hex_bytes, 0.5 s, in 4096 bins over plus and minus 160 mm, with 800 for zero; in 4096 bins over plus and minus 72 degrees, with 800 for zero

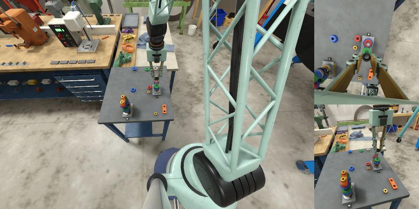R -4 586 604, 0 100 0, 100 0 5, 31. Camera 793, 0 86 51, 100 0 0

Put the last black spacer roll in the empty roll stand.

80C7FC915800800800DFC
